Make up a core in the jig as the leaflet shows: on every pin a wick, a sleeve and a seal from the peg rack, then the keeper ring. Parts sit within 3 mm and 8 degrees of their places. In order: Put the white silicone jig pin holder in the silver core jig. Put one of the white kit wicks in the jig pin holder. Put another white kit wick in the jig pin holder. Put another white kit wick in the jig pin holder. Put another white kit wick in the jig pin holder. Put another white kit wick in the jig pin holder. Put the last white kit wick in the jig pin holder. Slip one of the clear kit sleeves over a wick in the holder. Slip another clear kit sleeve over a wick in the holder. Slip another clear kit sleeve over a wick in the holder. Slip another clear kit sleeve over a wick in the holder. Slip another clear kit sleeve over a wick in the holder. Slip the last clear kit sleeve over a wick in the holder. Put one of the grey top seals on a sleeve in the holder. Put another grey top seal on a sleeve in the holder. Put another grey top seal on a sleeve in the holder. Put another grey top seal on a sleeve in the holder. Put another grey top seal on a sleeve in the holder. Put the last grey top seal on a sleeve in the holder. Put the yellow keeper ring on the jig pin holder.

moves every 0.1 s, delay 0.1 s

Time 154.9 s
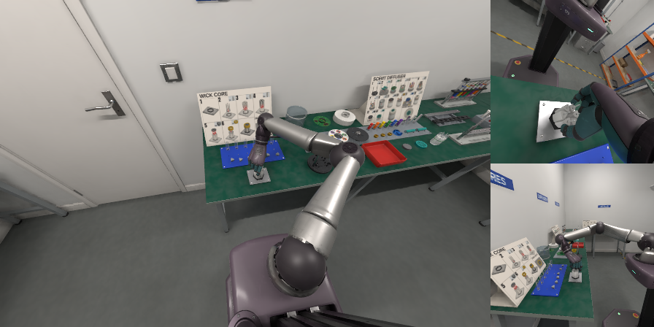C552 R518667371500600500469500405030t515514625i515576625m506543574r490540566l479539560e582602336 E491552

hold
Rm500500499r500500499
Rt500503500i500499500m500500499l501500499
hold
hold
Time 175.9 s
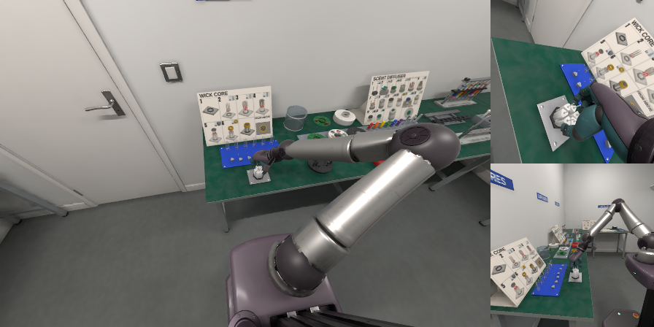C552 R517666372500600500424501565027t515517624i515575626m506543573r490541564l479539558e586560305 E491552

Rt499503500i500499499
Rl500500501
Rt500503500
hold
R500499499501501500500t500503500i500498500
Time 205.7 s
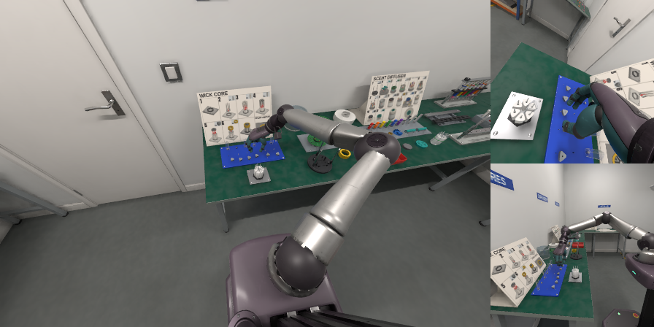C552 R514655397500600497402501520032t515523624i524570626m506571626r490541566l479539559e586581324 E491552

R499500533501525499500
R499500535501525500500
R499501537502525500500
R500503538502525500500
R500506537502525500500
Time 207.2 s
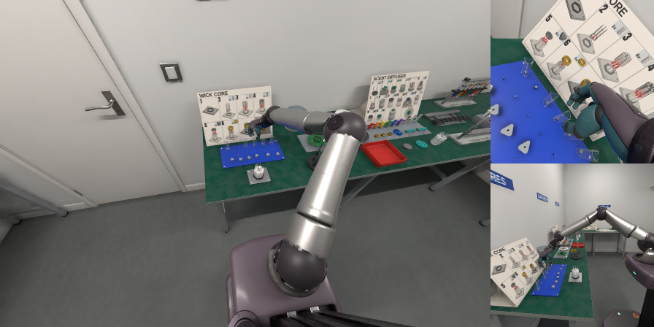C552 R514664427500600499443500582032t515523624i524570626m506571626r490541566l479539559e566574334 E491552

R500507499
hold
hold
hold
hold
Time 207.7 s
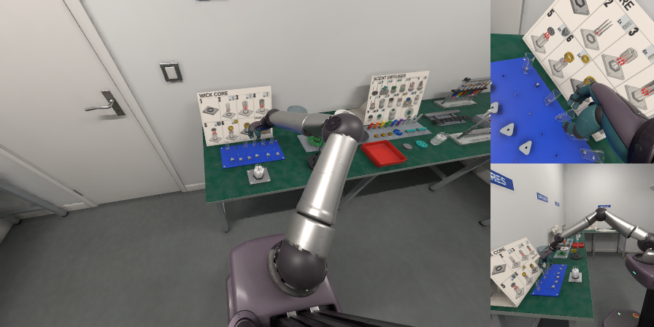C552 R514667427500600500443500582032t515523624i524570626m506571626r490541566l479539559e565575335 E491552

Rt500505500i500494500m500494500
hold
Rt500505500i500493500m500494500
Rt500504500i500493500m500494500
Rt500504500i500494500m500494500
Rt500504500i500493500m500494500
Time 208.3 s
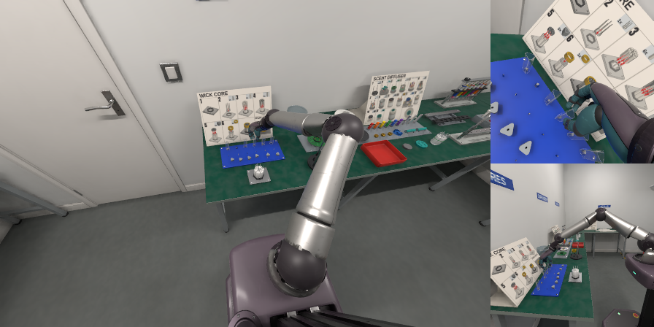C552 R514667427500600500443500582017t515530624i524561626m506562626r490541566l479539559e565575335 E491552

Rt500504500i500493500m500494500
Rt499500500i500493500m500497500
Rt500503499i499497499m500498499
Rt500506498i499498498m500498498r500500498l500500498
Rt501507498r500500497
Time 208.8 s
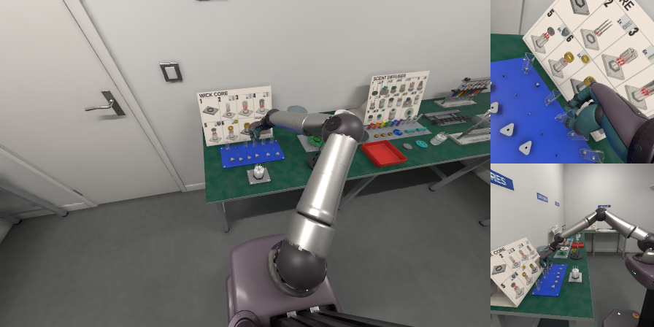C552 R514667427500600500443500582010t515531625i524555626m506557626r490541566l479539559e565575335 E491552

Rt501508499i499497499m500496499l500500497
Rt501506499i499496499r500500497
hold
hold
R500495498r500501498l500501499
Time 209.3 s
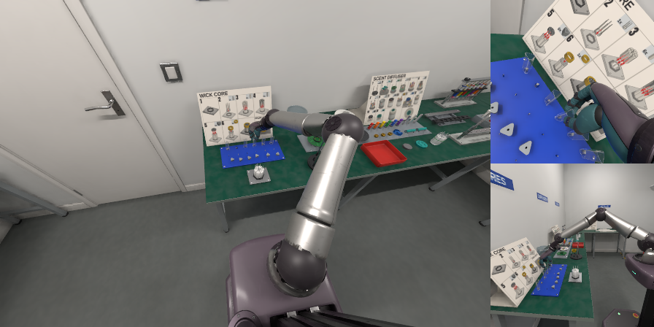C552 R514667427500600500443500582009t515532625i524556626m506557626r490541562l479539556e565575335 E491552

R500490498
R500484498e503495496
R501480497
R501475492500499500500
R501471484
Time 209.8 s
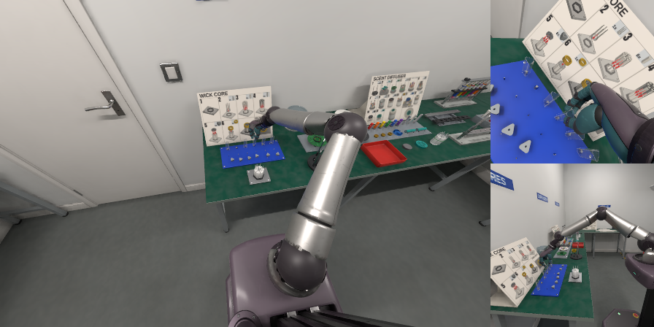C552 R514661426500600500443500582009t515532625i524555626m506557626r490541561l479540555e566572333 E491552

R501467472500498500500
R503466462
R505466453500498499500
R507469449
R507476446499498499500
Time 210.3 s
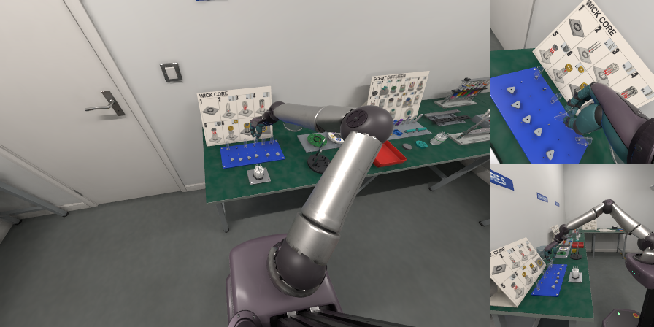C552 R515648412501600500441500581009t515532625i524555626m506557626r490541560l479540555e569559320 E491552

R506483446
R506491448499498500500
R507495450499498500500
R507499452499498500500
R505500454499498500500
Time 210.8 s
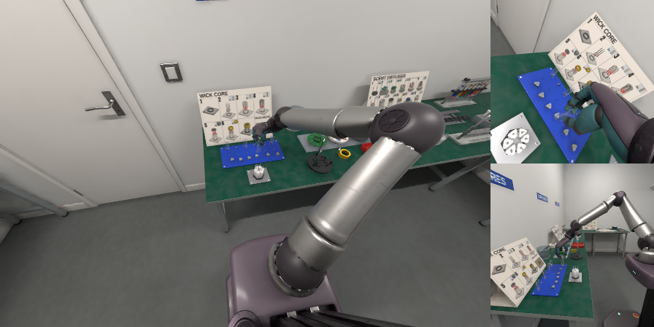C552 R517644392501600500440501580009t515532625i524555626m506557626r490541560l479540555e572548304 E491552

R504501457499498500500e508490471
R504502462499498500500
R503502470
R502502479
R501501487
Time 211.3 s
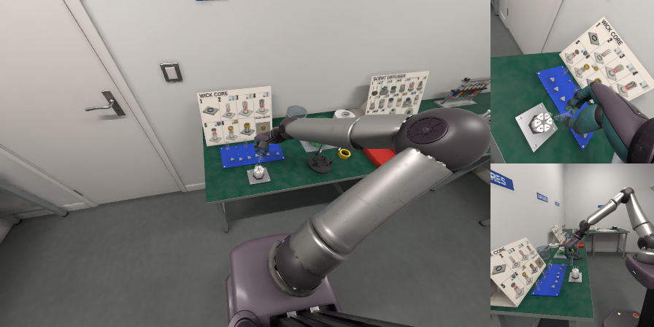C552 R519645378501600499438502578009t515532625i524555626m506557626r490541560l479540555e575545295 E491552

R501500492
hold
R499500497
hold
hold
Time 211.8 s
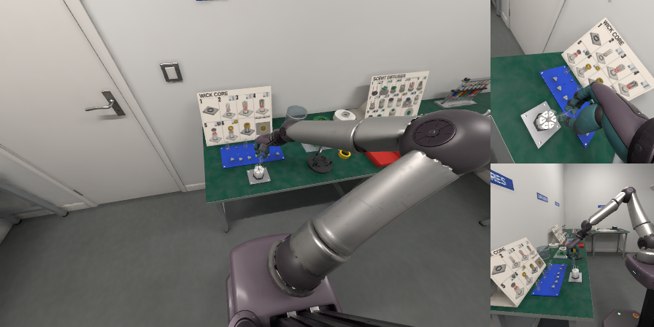C552 R519645377501600499438502578009t515532625i524555626m506557626r490541560l479540555e575544294 E491552

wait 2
R500501500500499499500
R500503500500498498500
R500505500
R500506499
R500507499
